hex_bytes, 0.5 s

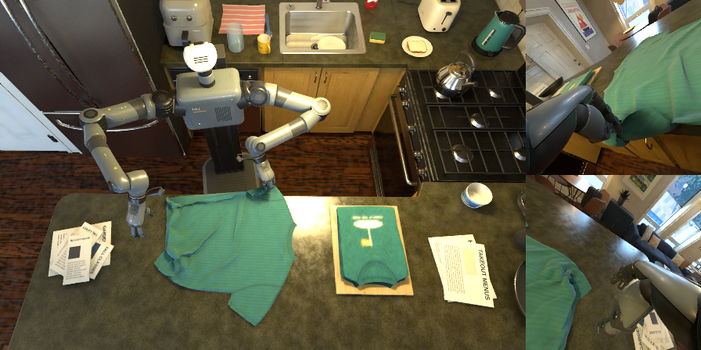R -493 1245 413, 0 100 0, -29 0 -96, 72, tips 17 2 124, 28 91 125, 6 91 124, -13 41 67. L -8 1403 659, 2 99 -17, -54 16 83, 0, tips 11 -48 120, 22 -35 118, 6 -63 126, -13 -48 119. Base. Camera 1459, -1 89 46, 100 1 0

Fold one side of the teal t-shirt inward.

8A09999228047FF6F262D7FF88A8007FD7A68018007A38007FF8007F2800800800800800800FFF800800800800800800800800800800800800800800800
